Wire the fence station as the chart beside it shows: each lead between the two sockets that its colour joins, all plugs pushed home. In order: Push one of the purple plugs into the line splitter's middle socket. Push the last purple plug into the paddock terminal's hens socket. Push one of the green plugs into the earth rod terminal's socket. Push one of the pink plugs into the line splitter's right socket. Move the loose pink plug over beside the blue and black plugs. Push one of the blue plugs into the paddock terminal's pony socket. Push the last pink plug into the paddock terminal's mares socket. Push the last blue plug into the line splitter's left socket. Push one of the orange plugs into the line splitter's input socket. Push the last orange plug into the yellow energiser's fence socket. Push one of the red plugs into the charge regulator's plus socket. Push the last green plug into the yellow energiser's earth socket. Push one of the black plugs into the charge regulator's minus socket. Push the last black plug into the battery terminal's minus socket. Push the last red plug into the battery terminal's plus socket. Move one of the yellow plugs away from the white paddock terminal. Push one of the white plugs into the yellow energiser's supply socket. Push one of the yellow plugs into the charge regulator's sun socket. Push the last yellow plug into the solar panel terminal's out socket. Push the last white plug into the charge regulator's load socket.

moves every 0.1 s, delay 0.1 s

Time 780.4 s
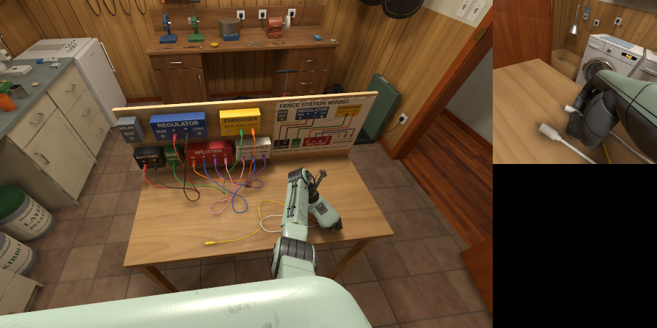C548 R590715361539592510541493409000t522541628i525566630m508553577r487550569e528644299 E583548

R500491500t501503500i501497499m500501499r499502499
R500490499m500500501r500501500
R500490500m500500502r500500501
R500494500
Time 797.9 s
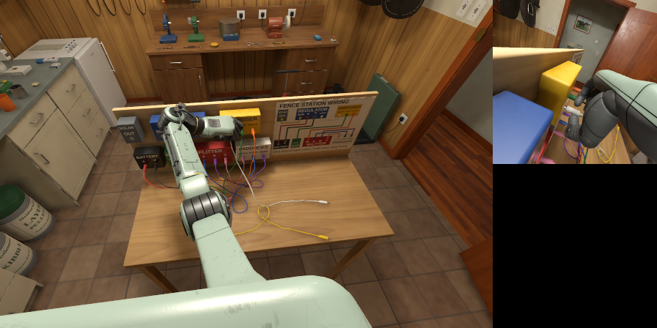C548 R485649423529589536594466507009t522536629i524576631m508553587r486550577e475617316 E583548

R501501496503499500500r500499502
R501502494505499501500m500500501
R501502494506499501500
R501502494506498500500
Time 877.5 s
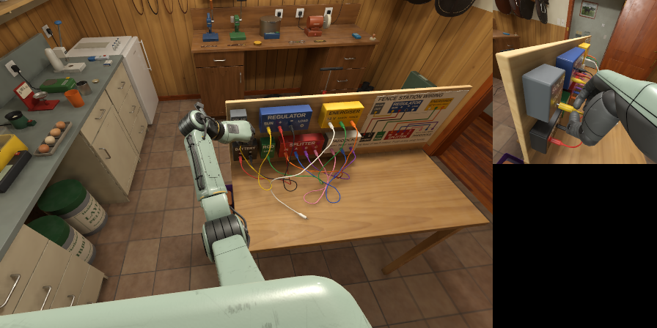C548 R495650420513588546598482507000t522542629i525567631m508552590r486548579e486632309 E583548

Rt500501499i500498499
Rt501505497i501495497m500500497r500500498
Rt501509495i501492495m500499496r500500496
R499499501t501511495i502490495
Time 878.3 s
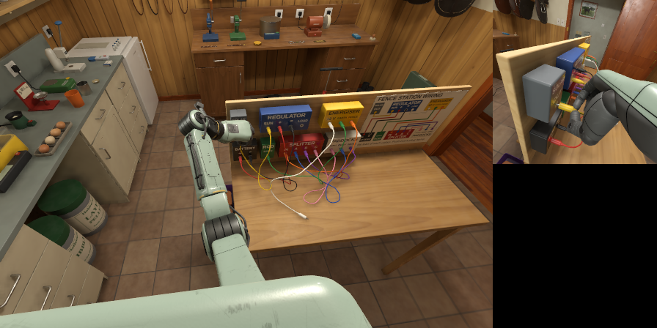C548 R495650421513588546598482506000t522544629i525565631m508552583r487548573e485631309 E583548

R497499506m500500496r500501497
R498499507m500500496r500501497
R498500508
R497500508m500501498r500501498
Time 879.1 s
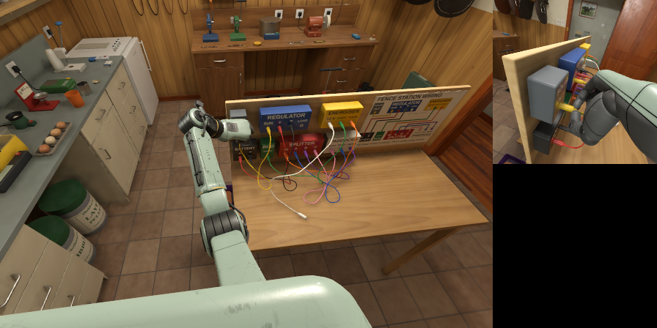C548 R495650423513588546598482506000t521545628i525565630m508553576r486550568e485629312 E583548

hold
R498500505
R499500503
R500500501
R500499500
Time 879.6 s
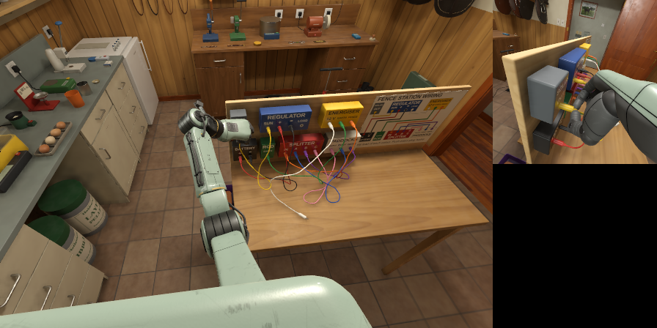C548 R495650423513588546598482506000t521545628i525565630m508554576r486552567e485630311 E583548

R500499499
R500499498
R500499498
R500499498
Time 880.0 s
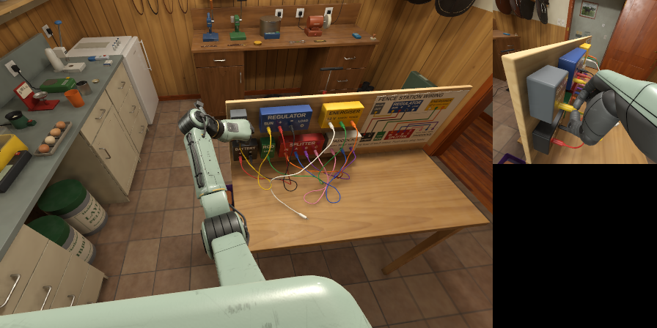C548 R495650422513588546598482507000t522544629i525565630m508554576r486552567e485630310 E583548

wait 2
Rt501509496i502492496m500500501r500499501
R500499499t500502498i500499498m500499506r500498505
Rt500495500i499508500m500498509r500496509
Rt499492500i498511500m500500507r500498507
Rt500492501i499511501m500500503r500499507
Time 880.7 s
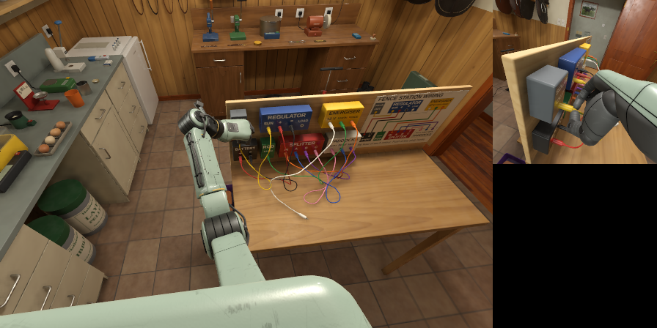C548 R495650422513588546598482507000t523543628i525567630m508552581r487549572e485630310 E583548

Rt500496500i499505500m499500506
Ri500501500r500500503
hold
R500499500
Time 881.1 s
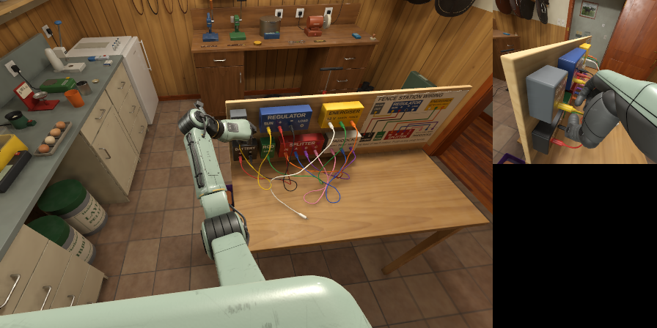C548 R495650422513588546598482507009t522536629i523577630m508552589r486548579e485630310 E583548

hold
hold
hold
R500497499t500498500i500501500
R499494496
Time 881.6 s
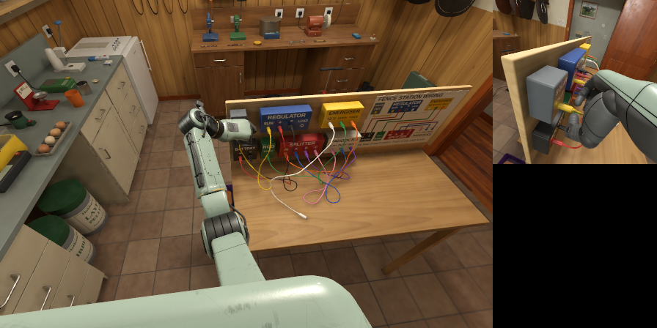C548 R495649422513588546598482507009t522536628i524577631m508552590r486549580e485630310 E583548

R498489492t500499500
R499486487
R504492479499499500500
R510501471497497499500
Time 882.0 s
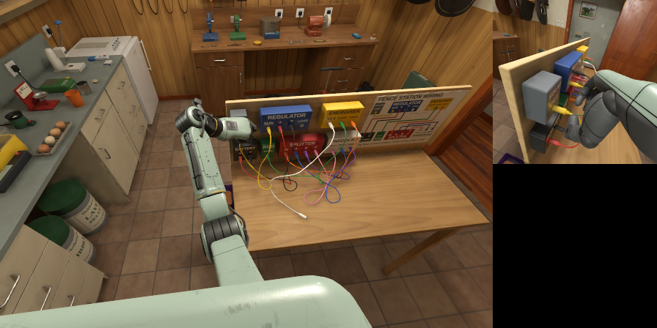C548 R495644417513588546598482507011t522535628i524578631m508552590r486549580e485632308 E583548

R515507468495495499500
R518509468495494499500
R520511469494493498500
R520512470493493498500
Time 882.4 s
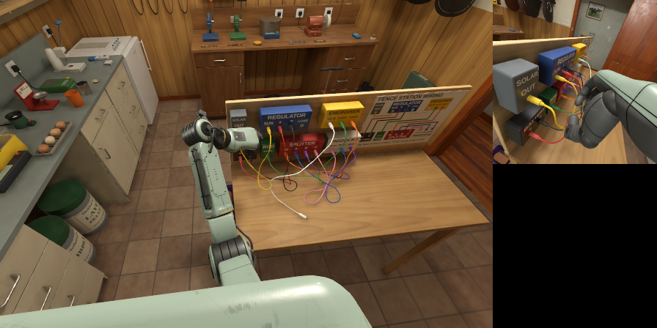C548 R501648403510590541597481516011t522535628i524578631m508552590r486549580e489642299 E583548

R521512471493492498500
R521513472493492498500
R523515473493492498500
R524517476493492498500
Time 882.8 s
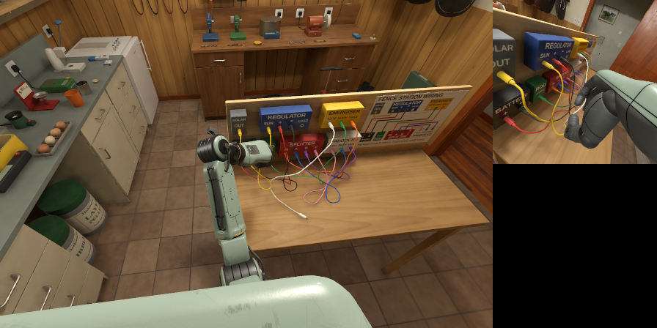C548 R509654389508594533594481530011t522535628i524578631m508552590r486549580e496652289 E583548

R525519479493491498500
R525520481492491498500
R525522483492492498500
R525523485493492498500
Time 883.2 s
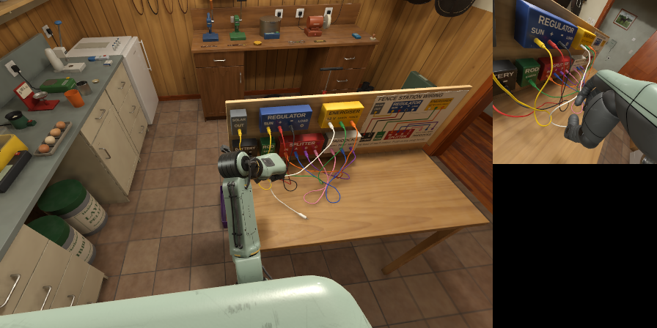C548 R520662379507597523588483545011t522535628i524578631m508552590r486549580e503658279 E583548

R525524486494492499500
R525525488494493499500
R524526489494493498500
R524527490494493498500
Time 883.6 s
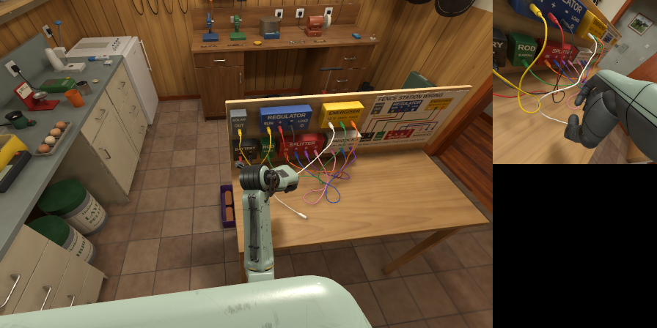C548 R531674372507599514582487556011t522535628i524578631m508552590r486549580e508662271 E583548

R524527492495493498500
R524528493495493498500
R524529494495493499500
R524529495495493499500
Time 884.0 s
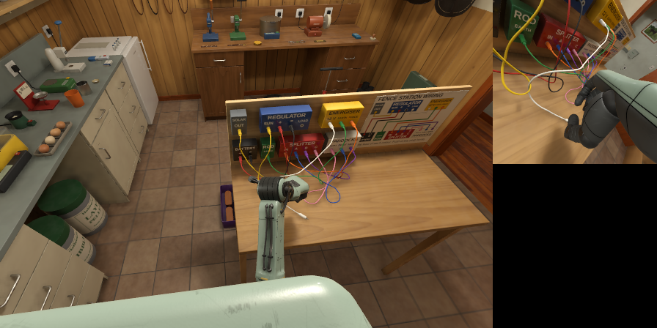C548 R542686368508600506574490566011t522535628i524578631m508552590r486549580e512664264 E583548

R523529496495493498500
R523529497496494498500
R521526499496495499500
R518523500496495499500
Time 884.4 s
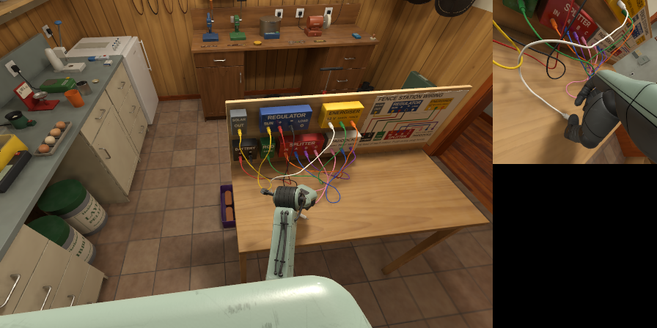C548 R552699365509600499567495574011t522535628i524578631m508552590r486549580e515665261 E583548

R515519500497496499500
R511515501498497499500
R508509501499498499500
R504505500
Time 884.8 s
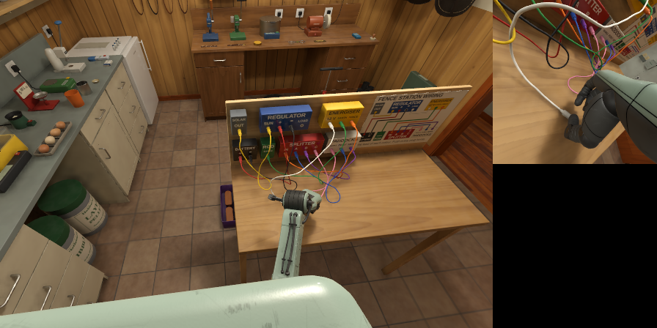C548 R558707365510599494563498578011t522535628i524578631m508552590r486549580e517665262 E583548

R502502500
hold
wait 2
R500502500
R499504500
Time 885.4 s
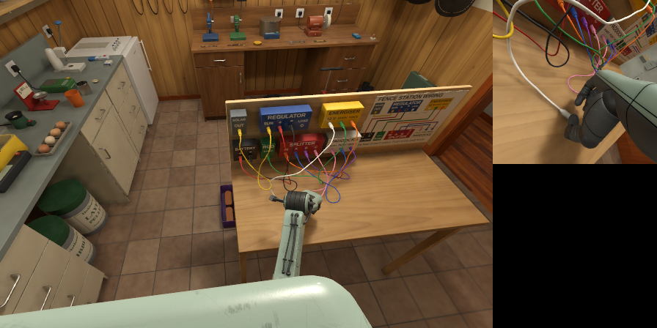C548 R559708365511599495562498578011t522535628i524578631m508552590r486549580e518665262 E583548

R499508500501499499500
R499512500
R499513499501500499500
R500513499502500499500
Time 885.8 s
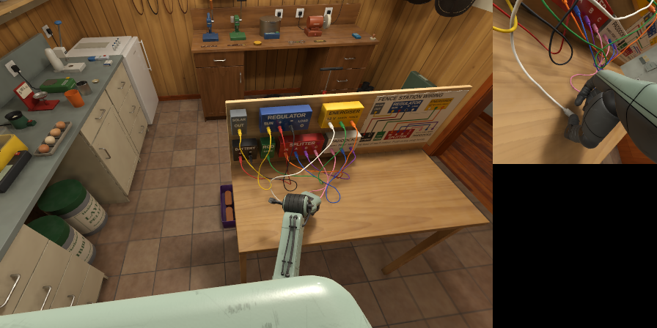C548 R559712365512599495562496579011t522535628i524578631m508552590r486549580e517665261 E583548

R500510500
R500506500
hold
hold
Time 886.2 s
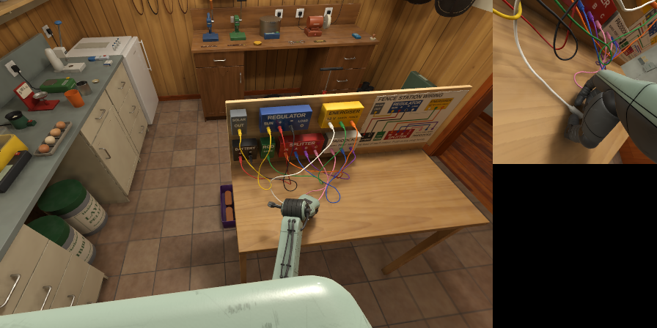C548 R559716366512599497562494579011t522535628i524578630m508552590r486549580e517666259 E583548

Rt500501500i500499500
Rt500505500i500496500
hold
Ri500496501
Ri500496501
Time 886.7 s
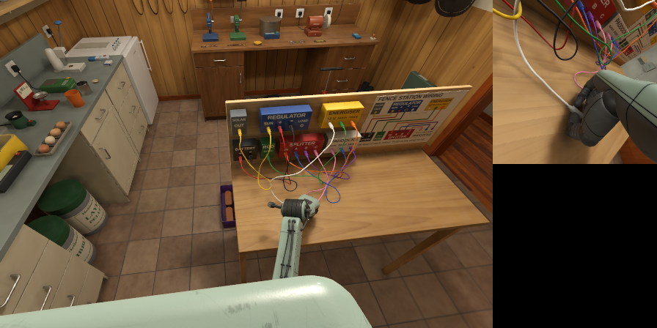C548 R559716366512599497562494579005t522539628i524574630m508552590r486549580e517666259 E583548

Ri500496501
Rt500501500i501495500
Rt500503500i501495500
Rt500504500i501495500
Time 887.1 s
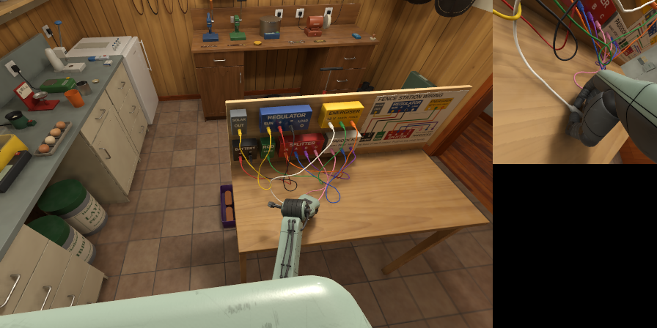C548 R559716366512599498562494579001t522540629i525570630m508552590r486549580e517666259 E583548

Rt500500499i499500500
Rt500502498i500498498m500500497r500500498
Rt501504497i501496497m500500496r500500496
R499500498t501505498
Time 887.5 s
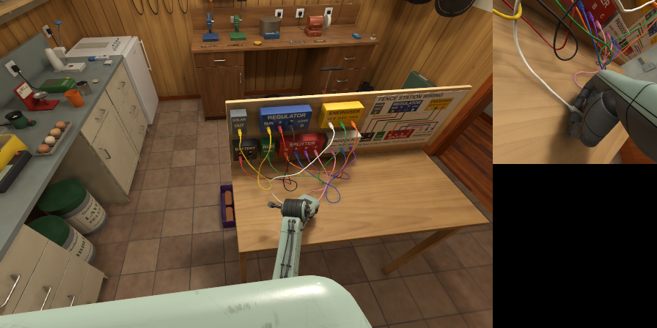C548 R559716366512599497562494579000t522541628i525569629m508552588r486549578e517666259 E583548

R498498497500501500500t501506498i501495499m500500496r500500496
R495496495500503499500m501500496r500500497
R492494493500504499500m501500496r500500497
R488496490500506500500t501506498i501494497m500500496r500501497
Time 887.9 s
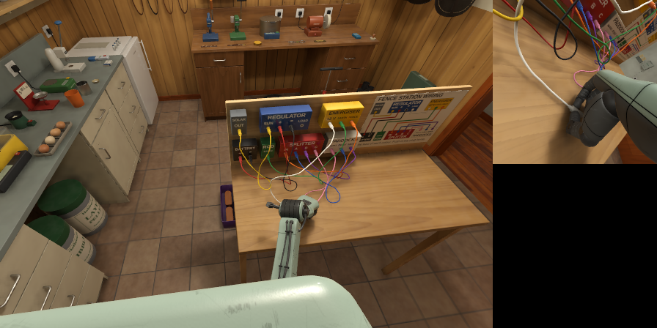C548 R557715364513599497564494577000t522542628i525568630m508552583r487549574e516666258 E583548

R485498488500509500500m500500496r500501497
R483498488500510500500
R481499488500511500500m500501497r500501497
R480500489499512500500
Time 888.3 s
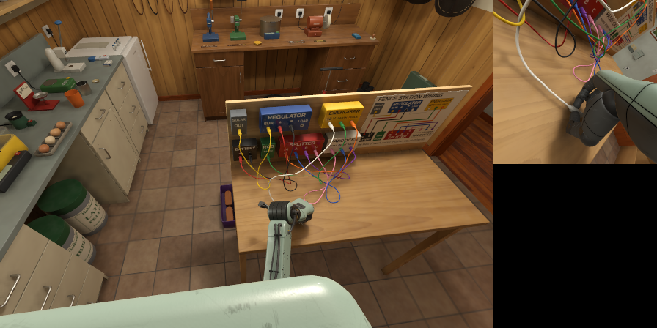C548 R550714359513599496574493567000t522542628i525568630m508552578r486550570e513667255 E583548

R480501491499512500500
R480500493500513500500m500501499r500501499
R479500494500513500500
R478500495499513501500
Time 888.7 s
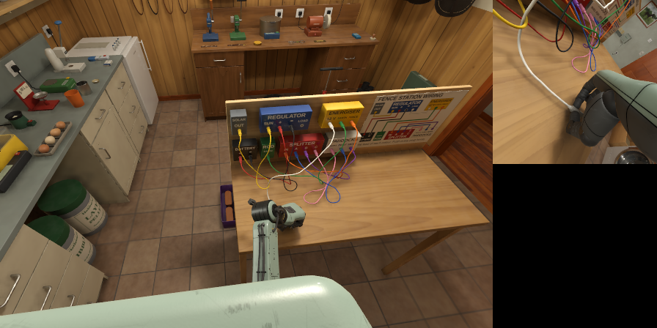C548 R541714355512599494585493552000t522542628i525568630m508554576r486551568e511667255 E583548

R478500496499513501500
R478501497499513500500
R478501497499512500500
R479501497499510501500
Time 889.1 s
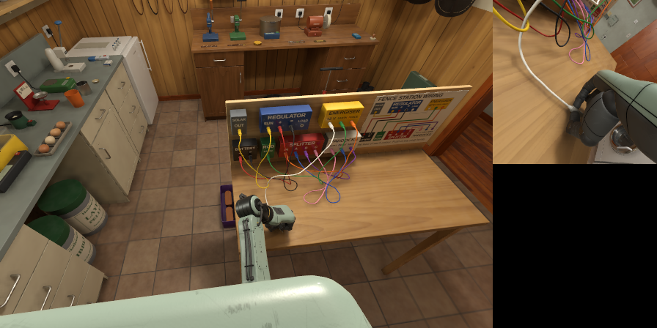C548 R531714354510599492594493534000t522542628i525568630m508554576r486551568e508666259 E583548

R482501498500508501500
R487502498500506500500
R490504498499504500500
R494504500
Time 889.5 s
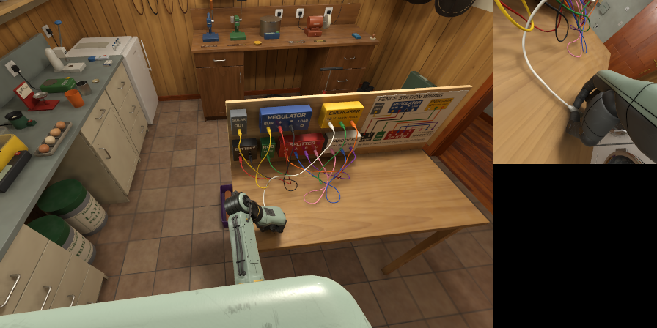C548 R524715353509599491597493523000t522542628i525568630m508554576r486551568e506665263 E583548

R496502500
R498501500
hold
hold
Rt500504499i500496499
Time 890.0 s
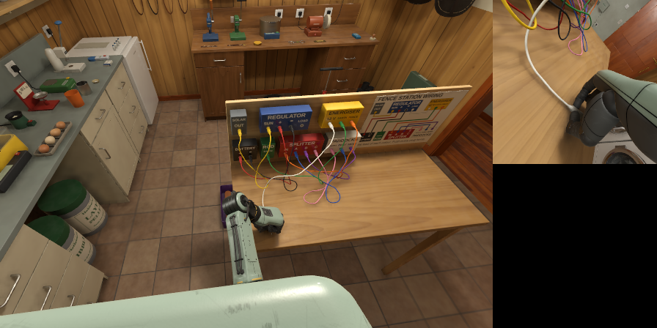C548 R523716353509599490597494522000t522542628i525568630m508554576r486551568e505664264 E583548

Rt500501500i500499500
Rt500499500i500501500
hold
Rt500499500i500501500
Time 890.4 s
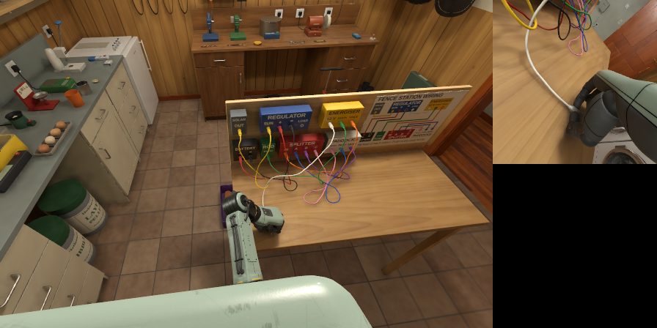C548 R523716353509599490597494522001t522541628i525569630m508554576r486551568e505664264 E583548

Rt500499500i500501500
Rt501495500i500505500
Rt501492501i499510500m500499505r500498505
Rt500491502i498510501m500498509r500499506
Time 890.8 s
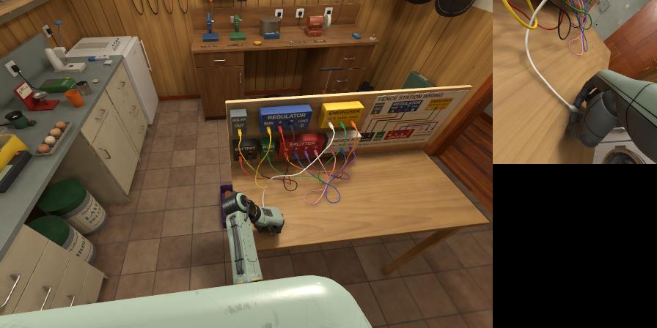C548 R523716353509599490597494522006t523538628i525572630m508554576r486551568e505664264 E583548

Rt500493501i498508501m500498509r500499506
Rt500497501m500500509r500499508
Rt500501500i500499500m500500505
Rt500505499i501495499m500501500r500499501
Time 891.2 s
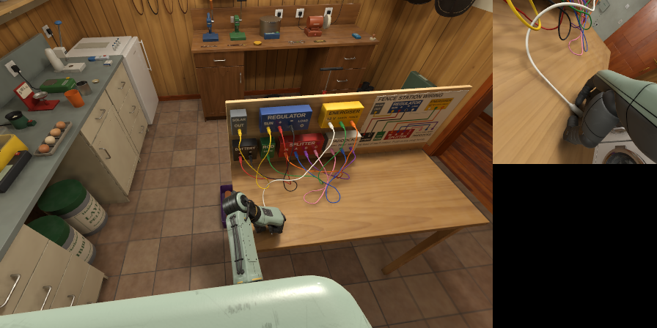C548 R523716353509599490597494522015t523532629i523581630m508552588r487549578e505664264 E583548

Rt500507498i501492498m500500496r500500496
Rt500506498
R500498500t500504499m500500496r500500497
R500492500t499496502i499504502m500500503r500500504e500493500
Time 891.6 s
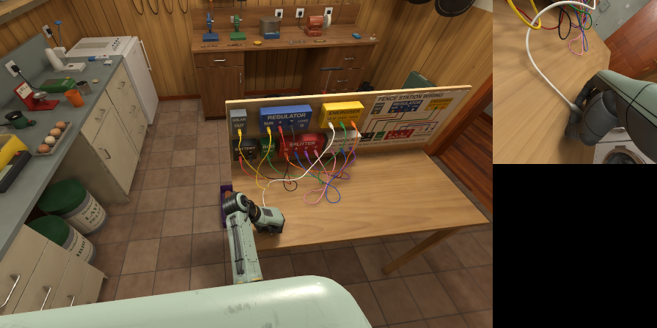C548 R523716353509599490597494522005t523539627i524574629m508552585r487549575e505664263 E583548

R500484500m500500503e500484500
R500479500t500496501r500500504e500479500
R500479500m500500502e500479500
R500482500e500480500
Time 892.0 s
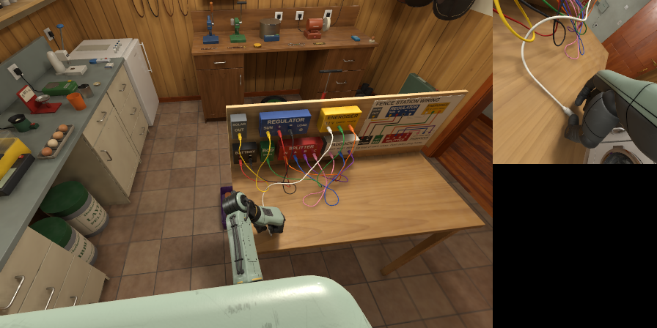C548 R523715353509599490597494522011t522535629i523578631m508552587r487549579e505666263 E583548

R500489500
hold
hold
B502500500
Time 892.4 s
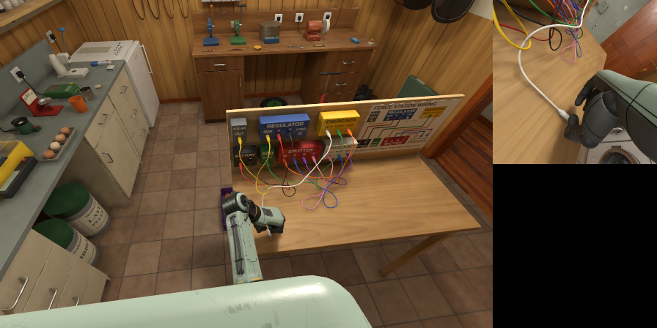C548 R523715353509599490597494522011t522535628i523578631m508552589r487548579e505664263 E583548

B510500500
B521500500
B531500500
B540500500
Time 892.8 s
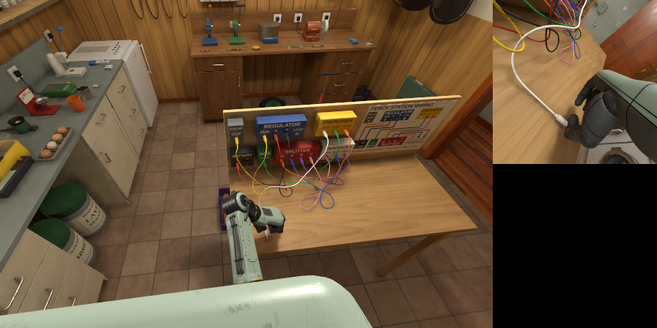C548 R523715353509599490597493522011t522535628i523578631m508552589r487548579e505664263 E583548

B548500500
B553500500
B556500500
B558500500
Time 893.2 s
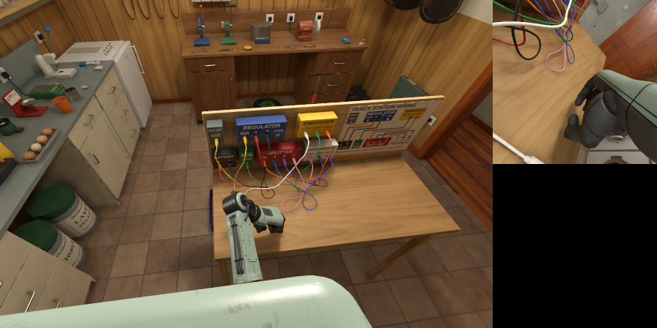C548 R523715353509599490597494522011t522535628i523578631m508552589r487548579e502664263 E583548

R501500500 B557500499
B553500499
B548500500
B541500500
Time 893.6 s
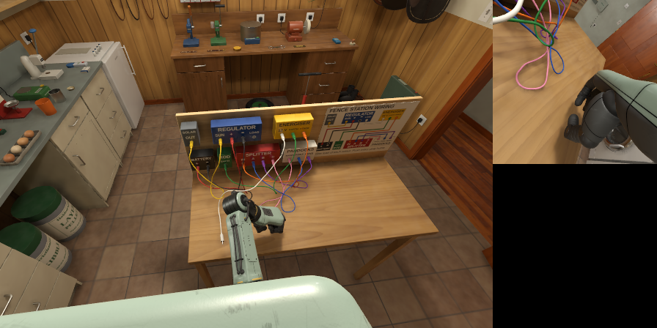C548 R522715353508599490597494522011t522535628i523578631m508552589r487548579e501664263 E583548

B532500500
B522500500
B511500500
hold
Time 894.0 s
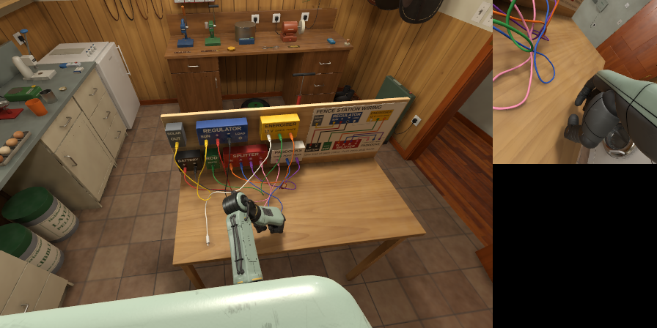C548 R522715353508599490597494522011t522535628i523578631m508552589r487548579e503664263 E583548

hold
hold
hold
hold
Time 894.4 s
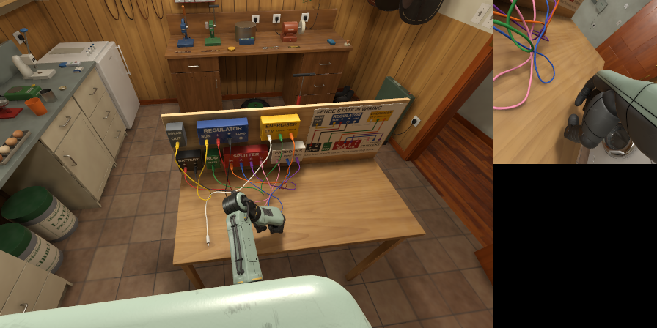C548 R523715353509599490597494522011t522535628i523578631m508552589r487548579e506664264 E583548

hold
hold
hold
R499499500500499500500
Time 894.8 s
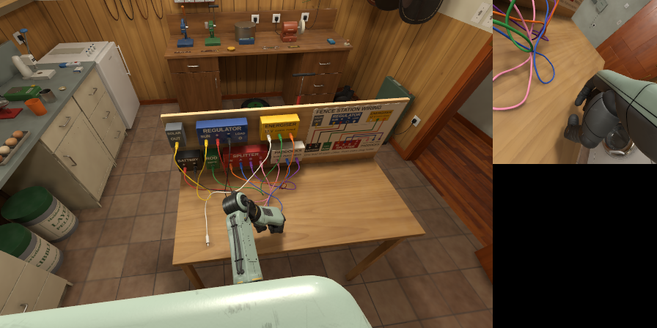C548 R523715353509599490597494522011t522535628i523578631m508552589r487548579e505664263 E583548

R498499499501497501500
R496499498502493502500
R494498498503490502500
R492497498504488503500
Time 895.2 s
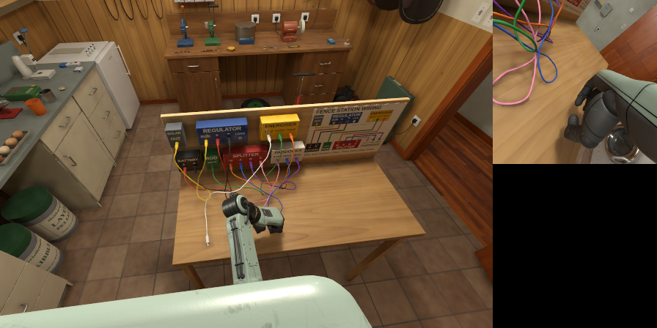C548 R521715353508599492595495530011t522535628i523578631m508552589r487548579e505665261 E583548

R490497498504485504500
R489497497504484504500
R489497497504483504500
R489497498505483504500
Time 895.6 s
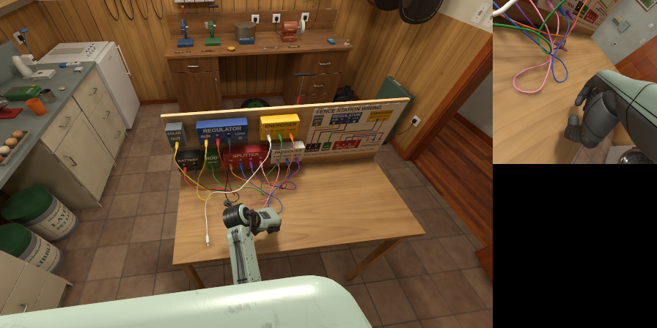C548 R516713352503600499586497550011t522535628i523578631m508552589r487548579e507667252 E583548

R489497498505484504500
R489497497504483504500
R488498497504483504500
R488498498504483505500
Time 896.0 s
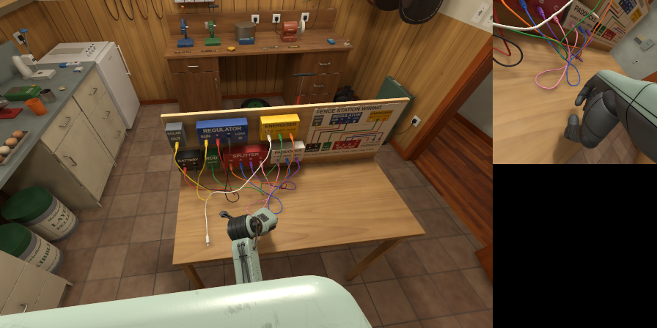C548 R511712351497600506570498571011t522535628i523578631m508552589r487548579e509669242 E583548

R488498498503483505500
R488498498503483504500
R487499498502483504500
R486498498502483504500
